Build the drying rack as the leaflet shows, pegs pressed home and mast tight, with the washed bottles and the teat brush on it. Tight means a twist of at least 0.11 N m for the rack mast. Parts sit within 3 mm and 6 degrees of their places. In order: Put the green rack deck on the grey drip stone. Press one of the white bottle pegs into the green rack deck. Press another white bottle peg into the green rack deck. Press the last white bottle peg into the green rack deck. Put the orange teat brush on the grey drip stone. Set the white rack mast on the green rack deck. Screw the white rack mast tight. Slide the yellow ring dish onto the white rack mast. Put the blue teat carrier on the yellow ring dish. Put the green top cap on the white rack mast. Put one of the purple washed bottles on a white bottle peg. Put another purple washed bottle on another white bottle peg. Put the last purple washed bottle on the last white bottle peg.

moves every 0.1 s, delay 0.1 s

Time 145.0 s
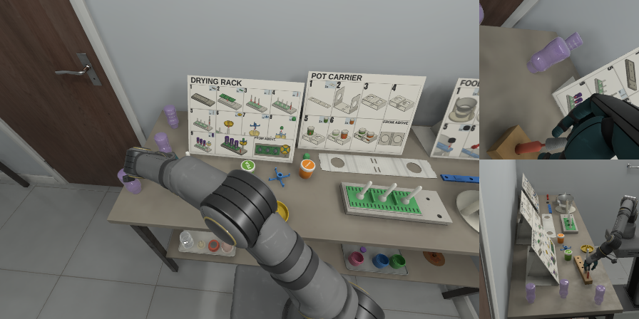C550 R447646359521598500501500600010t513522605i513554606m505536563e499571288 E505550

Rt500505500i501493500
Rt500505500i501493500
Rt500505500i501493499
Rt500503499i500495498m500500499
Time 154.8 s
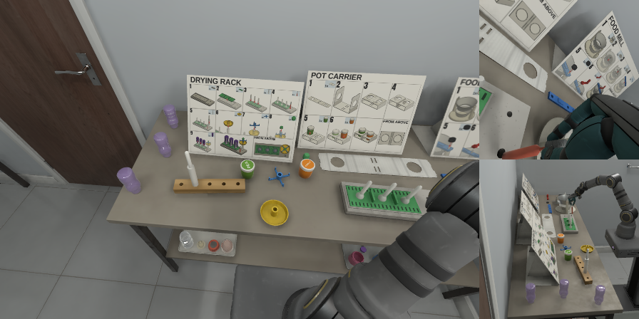C550 R657635329518598488558500582002t512527604i515546606m505538554e571558282 E505550

R500506500503500498500t502507498
R500507499504500498500
R499507500504500498500
R500506500504500498500
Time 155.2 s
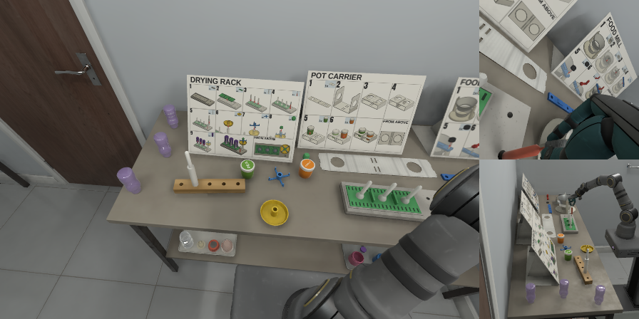C550 R657637329520598491557496582002t513527604i515546606m505538554e572558280 E505550

R500504500
hold
hold
hold
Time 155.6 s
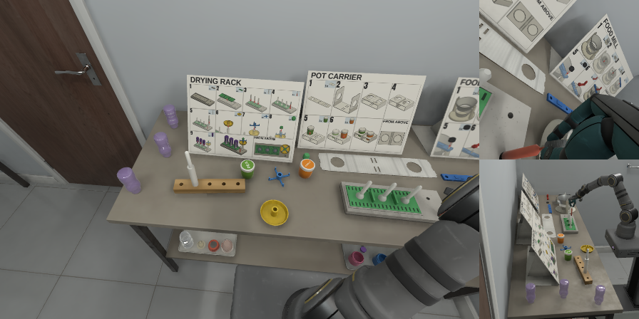C550 R657638329521598494557493582002t513527604i515546606m505538554e573557278 E505550

hold
R500501500
R501502500
R501503500
Rt502508498i500492497
R500503500
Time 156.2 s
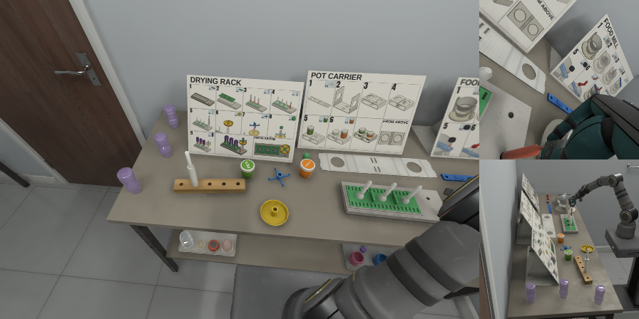C550 R657639329521598494557493582002t513527604i514546606m505538554e573558278 E505550

R500503500
R500504500
R500505500
R500500501
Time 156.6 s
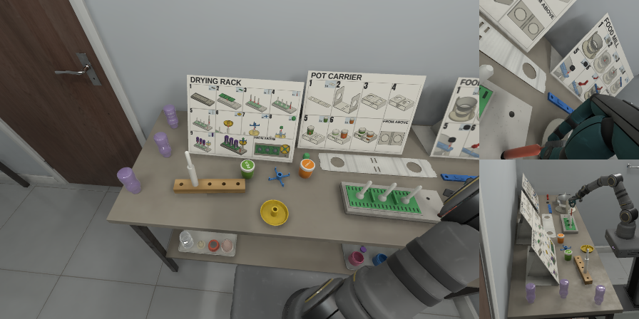C550 R657640328521598494557492581002t513527604i514546606m505538554e574558278 E505550

R500499501
hold
hold
hold
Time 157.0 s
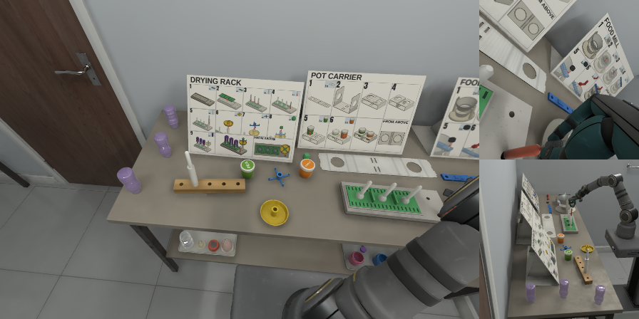C550 R657639329521598494557493582002t513527604i514546606m505538554e573558278 E505550

hold
R499499500
hold
R499499499
R498499499
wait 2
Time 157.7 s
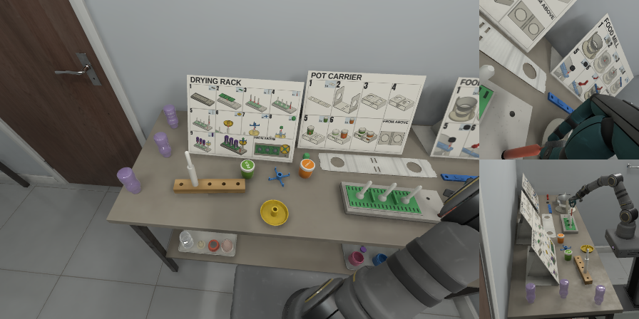C550 R656639328521598494557493582002t513527604i514546606m505538554e573557278 E505550

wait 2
R500500500
R501501500
R501502500
R501503500
R500504500
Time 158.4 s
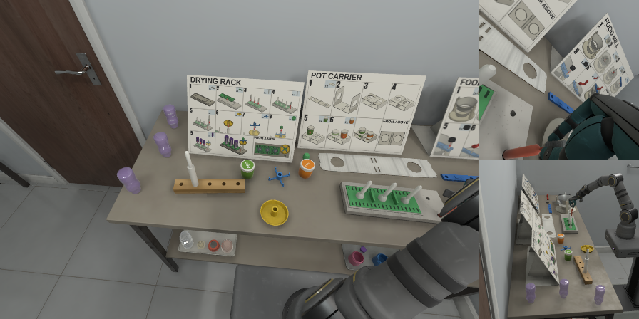C550 R657639328521598494557493582002t513527604i514546606m505538554e573558278 E505550

R499505500
R499505501
R500504501
R500504500
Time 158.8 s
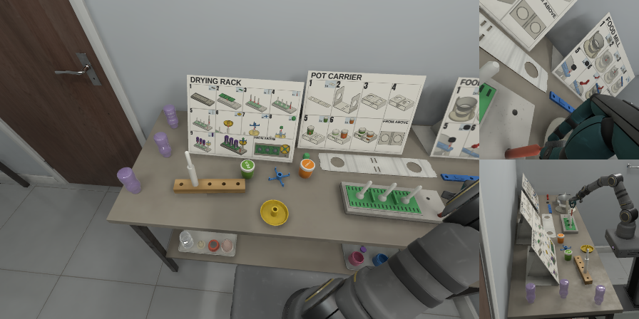C550 R656641328521598494557493582002t514527604i514546606m505538554e574558278 E505550

R500504500
R500504500
R500504501
R500504501
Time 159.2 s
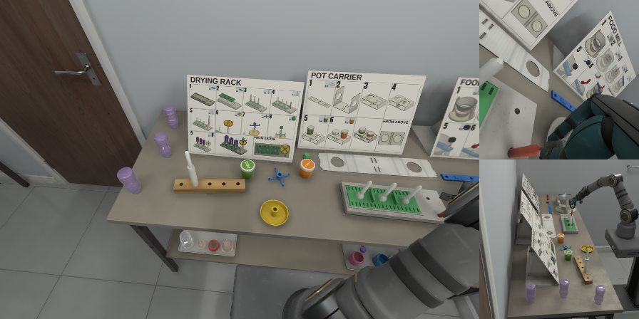C550 R656643328521598494557493582002t514527604i514546606m505538554e575558278 E505550

R500504500
R500504500
R500504500
R499504501
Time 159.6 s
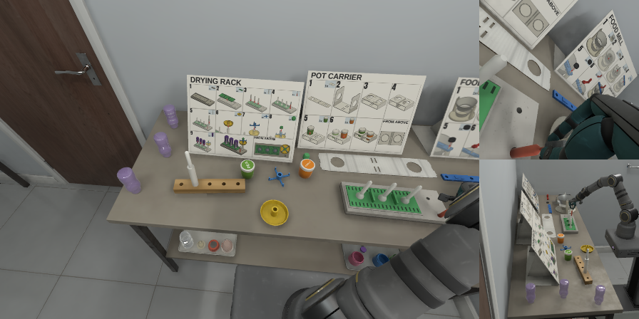C550 R657644328521598494557492581002t513527604i514546606m505538554e575559277 E505550

R500500501
hold
hold
R500500500
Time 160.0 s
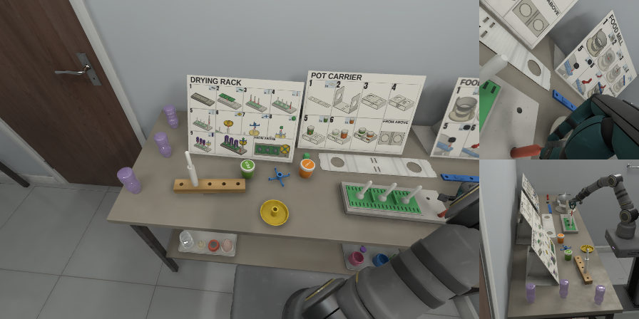C550 R657644328521598494557493582002t513527604i514546606m505538554e576559278 E505550

hold
hold
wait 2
R500501501
hold
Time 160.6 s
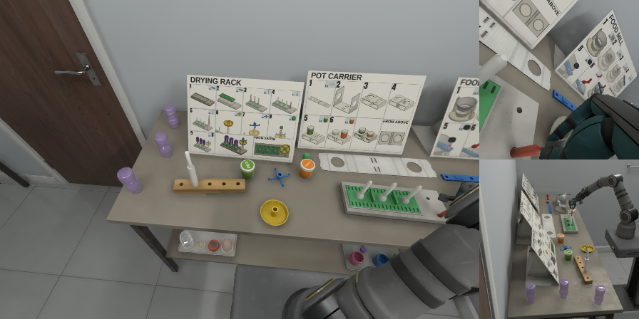C550 R656644328521598494557493582002t513527604i514546606m505538554e575559277 E505550

hold
R500502500
hold
R500501500
hold
